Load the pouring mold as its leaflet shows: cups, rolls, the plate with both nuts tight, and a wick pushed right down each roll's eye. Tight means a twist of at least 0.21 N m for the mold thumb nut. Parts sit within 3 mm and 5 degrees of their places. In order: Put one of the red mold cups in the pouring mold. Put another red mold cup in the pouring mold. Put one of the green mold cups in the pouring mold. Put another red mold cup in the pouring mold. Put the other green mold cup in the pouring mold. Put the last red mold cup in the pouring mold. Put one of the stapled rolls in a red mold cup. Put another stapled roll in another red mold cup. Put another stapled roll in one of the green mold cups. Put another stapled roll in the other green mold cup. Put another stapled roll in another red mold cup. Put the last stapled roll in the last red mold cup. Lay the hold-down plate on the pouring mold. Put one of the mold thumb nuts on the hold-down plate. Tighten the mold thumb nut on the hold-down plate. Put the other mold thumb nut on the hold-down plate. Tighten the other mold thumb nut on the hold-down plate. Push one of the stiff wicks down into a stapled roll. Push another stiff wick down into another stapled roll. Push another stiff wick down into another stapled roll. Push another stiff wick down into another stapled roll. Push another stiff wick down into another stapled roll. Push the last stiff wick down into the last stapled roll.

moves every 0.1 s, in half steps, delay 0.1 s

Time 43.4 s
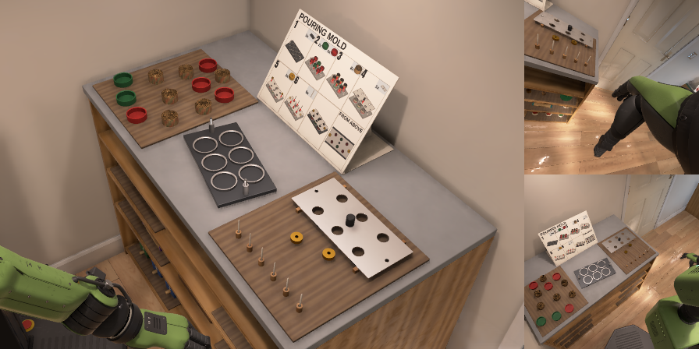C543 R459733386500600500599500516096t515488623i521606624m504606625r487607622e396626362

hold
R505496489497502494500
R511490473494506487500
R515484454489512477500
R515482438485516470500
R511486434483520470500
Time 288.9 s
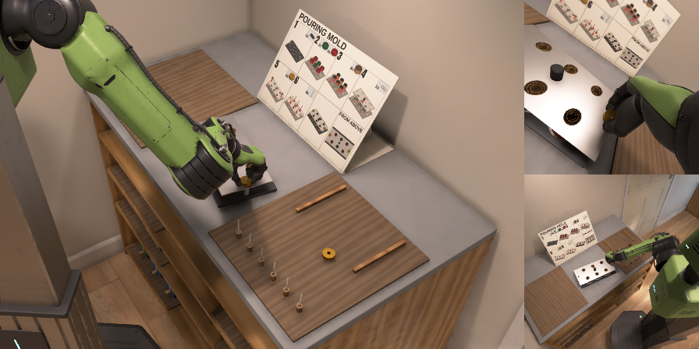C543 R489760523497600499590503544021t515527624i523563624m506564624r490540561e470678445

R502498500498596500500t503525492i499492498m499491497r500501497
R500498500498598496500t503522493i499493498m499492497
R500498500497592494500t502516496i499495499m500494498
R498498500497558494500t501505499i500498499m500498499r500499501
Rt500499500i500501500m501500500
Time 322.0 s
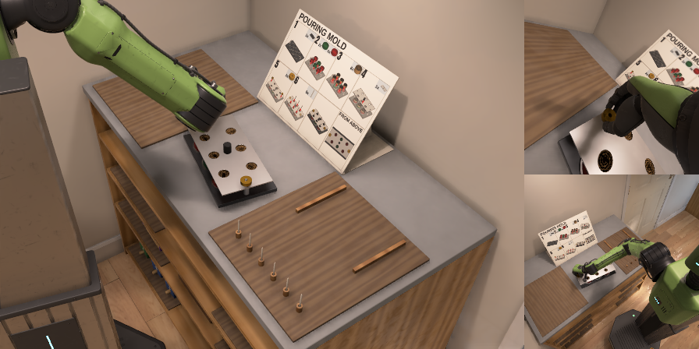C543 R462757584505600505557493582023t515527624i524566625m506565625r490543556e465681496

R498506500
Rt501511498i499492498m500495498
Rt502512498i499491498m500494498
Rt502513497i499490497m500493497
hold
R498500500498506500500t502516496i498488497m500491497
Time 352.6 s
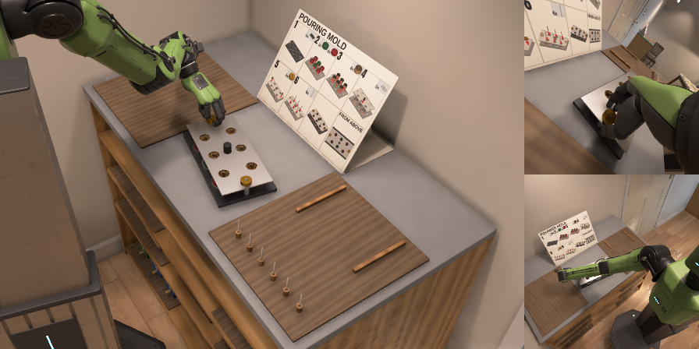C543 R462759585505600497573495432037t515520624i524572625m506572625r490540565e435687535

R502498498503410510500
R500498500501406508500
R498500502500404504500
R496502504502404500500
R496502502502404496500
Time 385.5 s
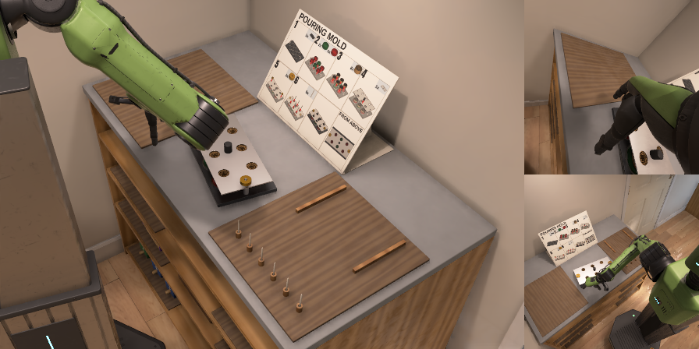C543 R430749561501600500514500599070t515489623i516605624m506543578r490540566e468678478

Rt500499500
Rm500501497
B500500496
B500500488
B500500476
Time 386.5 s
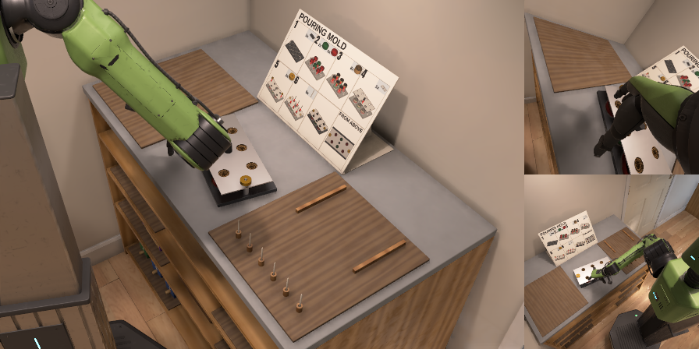C543 R446749549501600499531500595072t515488623i515606624m506544574r490540566e469677464

B500500425
B500500422
B500500421
R500498500 B500500420
B500500422
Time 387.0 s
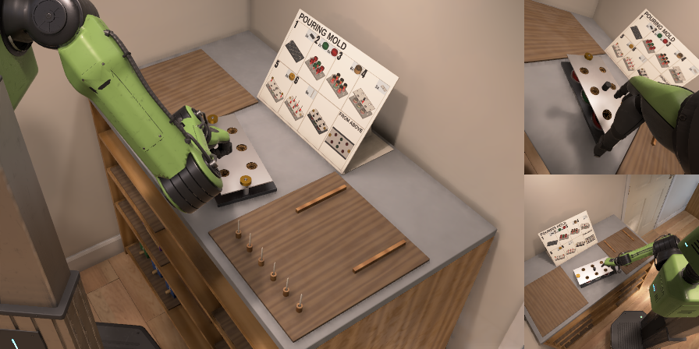C543 R469749525501600499556500583072t515488623i515606624m506544574r490540566e467677437

B499500425
R500500500 B499500431
B500500438
B500500447
B500500456
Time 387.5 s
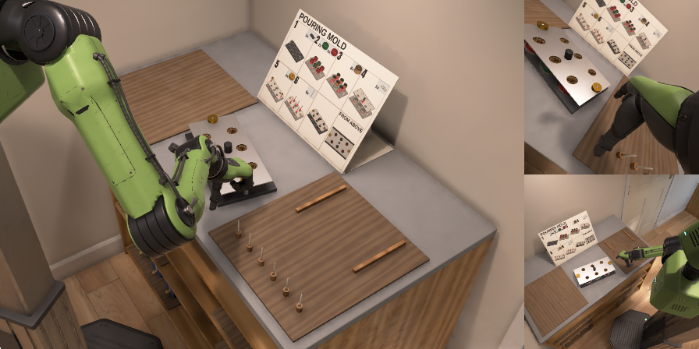C543 R482749497500600499575500566072t515488623i515606624m506544574r490540566e458677412

R498500504 B500500466
B500500477
B500500489
hold
hold
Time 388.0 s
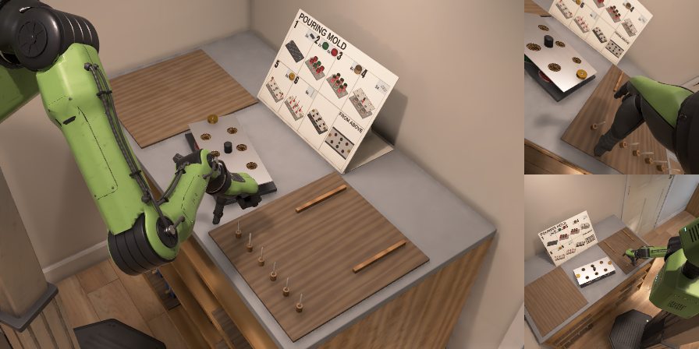C543 R485749487500600499581500558072t515488623i515606624m506544574r490540566e452677403

R505514493500498500500t500502501i500494502 B500500500
R511526487t500510502i500485502
R512530485502498500500t500512501i500484500
R511526487t500513501i500489496
R505516491i500490486
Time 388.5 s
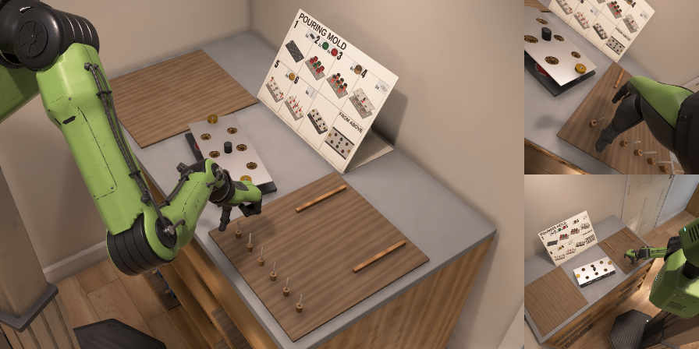C543 R487754485500600500580500560055t515497624i515590625m506544574r490540566e451677403

R502504498500500500500i500489484
Rt500501497i501490487
Rt500505493i501490494
Rt500510486i501490499
Rt500511484i501490500
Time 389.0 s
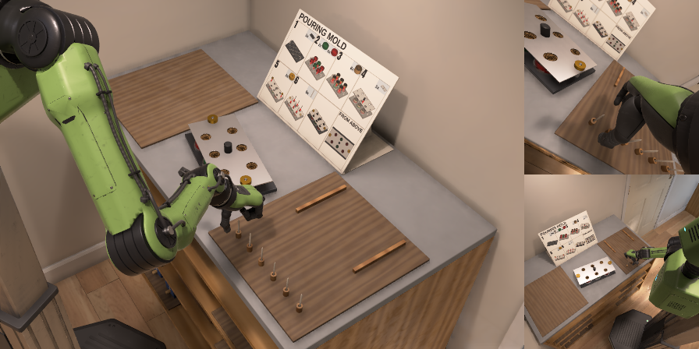C543 R487755484500600500580500560036t515507621i516573608m506544574r490540566e451677403

Rt501510488i501495500
Rt501509494i500496500
Rt501510498i500498500
Rt501507499i500498499
Rt501506498i502492496m500500498r500501498
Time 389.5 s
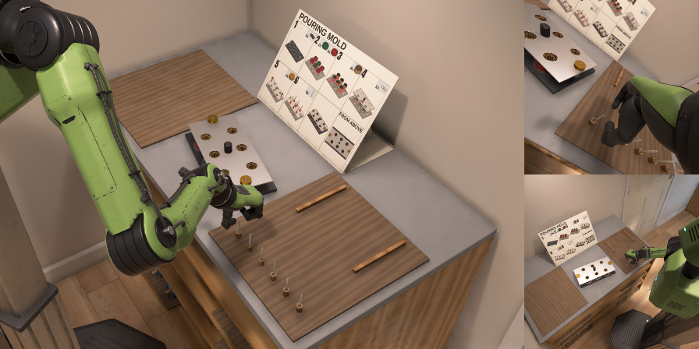C543 R487755484500600500580500560016t516524607i517565608m506544574r490540566e451677403

Rt501502500i500499500m500500501r500501500
R498500500t501502500i500502501m500500501r500500501
Rt500501500i499501501m500500501r500500501
Rt500502500i500502500
R498498500i500501500
hold
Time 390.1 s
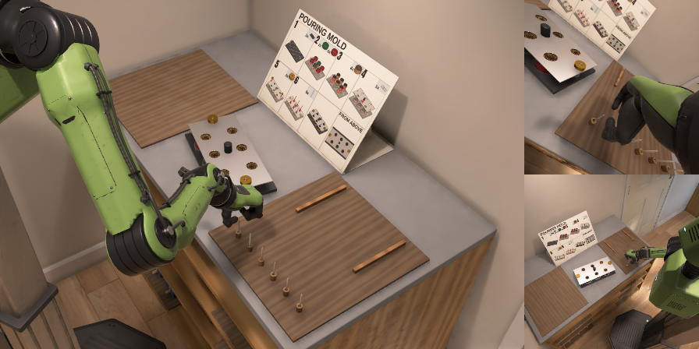C543 R487755484500600500580500560010t518529606i518563607m506544574r490541566e451677403

hold
R495512507500498500500
R491526513500496500500
R491532511500496500500
R497528506500496500500
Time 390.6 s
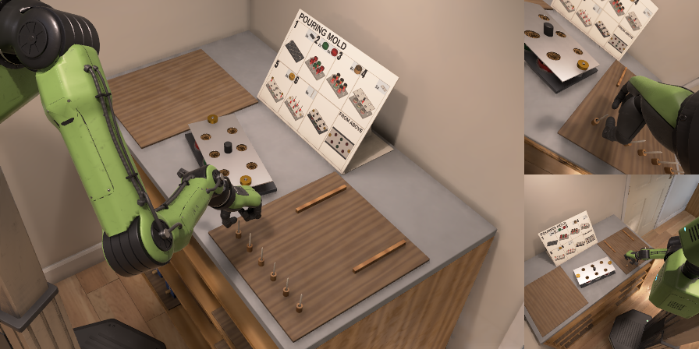C543 R486758485500600500579500561009t518530606i518564607m506544574r490541566e448680404

R500518502
hold
hold
hold
hold
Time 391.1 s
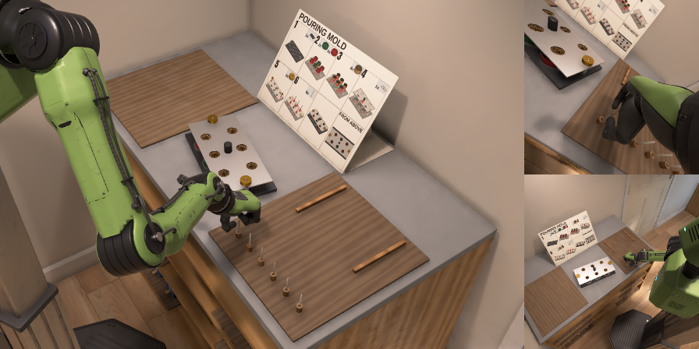C543 R486762486500600500578500562009t518530606i518564607m506544574r490541566e445683406

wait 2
Rt500505500i500496500
hold
Ri500495500
Ri501495500
Rt500501500i501495500
Rt500501500i501495500
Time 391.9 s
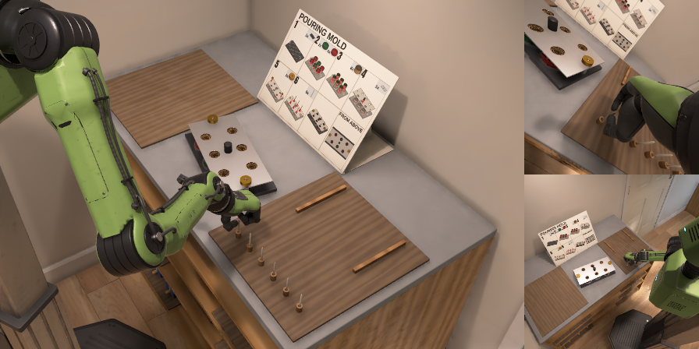C543 R486762486500600500578500562002t518534606i518559608m506544574r490541566e446683406

Rt500502500i500495500
Rt500503500i500495500
Rt500503500
Rt500503500
Rt500499500i500499500
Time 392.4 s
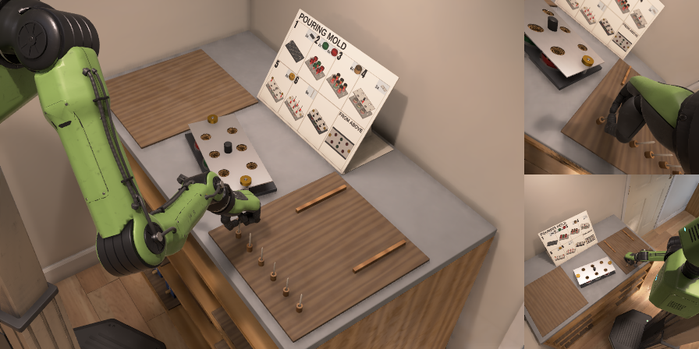C543 R486762486500600500578500562000t518537606i519552608m506544574r490541566e446683406

Rt500500499i500498499m500500499r500500499
Rm500500498r500500498
Rt500502499m500500497
Rr500500498
R498490500
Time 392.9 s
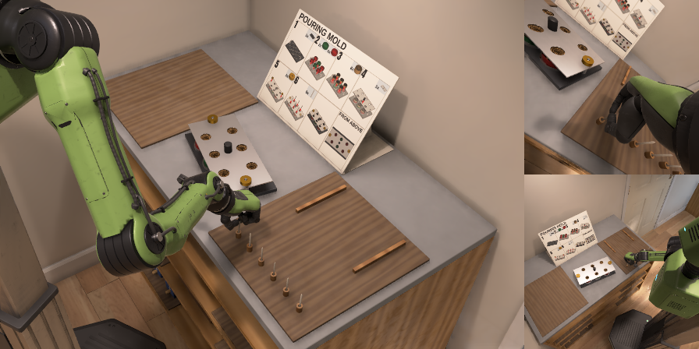C543 R486762486500600500578500562000t518537606i519552608m507544572r490541564e446683406

R498472500500502500500m500500499
R500454498500506500500i500498499r500500499
R500446498500508500500
R501434506500514500500
R502422518500526500500
